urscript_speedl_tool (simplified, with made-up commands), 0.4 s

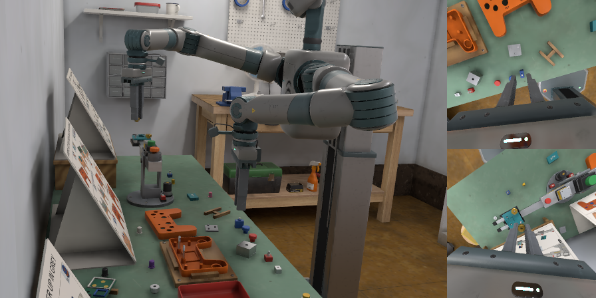R -288 274 1632, 1 100 1, -34 1 -94, 19. L 70 431 1224, 0 100 0, -13 0 99, 29. Base. Camera 503, 1 22 97, 100 -6 0

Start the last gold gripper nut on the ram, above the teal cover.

right: speedl(in_tool([0.000, 0.000, 0.067, 0.00, -0.01, -0.16]), a=5)
right: rq_move(255)
left: speedl(in_tool([0.000, 0.000, 0.000, 0.00, 0.00, 0.00]), a=5)
left: rq_move(198)
set_base([0.000, 0.000, 0.000])
